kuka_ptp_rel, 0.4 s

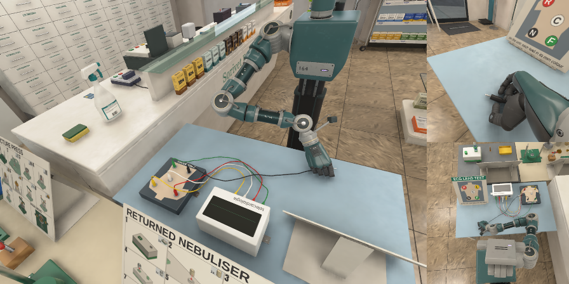R joints 55 23 -105 118 11 -53 96, 311 170 -3, -21 38 -90, 87 49 0, 11, tips 18 28 106, 17 66 107, 6 43 74, -10 41 66, -21 40 60. Torso joints 710. Base. Camera 965 116 669, -61 -45 -66, -51 85 -12

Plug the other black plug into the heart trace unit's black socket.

PTP_REL {A1 -0.23, A2 -0.07, A3 -0.03, A4 -0.29, A5 -0.20, A6 0.17, A7 -0.02}
GRIP(0.0)
SET_thumb({thumb_x 0.5, thumb_y 8.6, thumb_z -3.5})
SET_index({index_x 1.2, index_y -8.0, index_z -3.6})
SET_middle({middle_x 0.0, middle_y 0.0, middle_z -2.4})
SET_ring({ring_x 0.1, ring_y 0.6, ring_z -2.3})
SET_little({little_x -0.1, little_y 0.0, little_z -2.1})
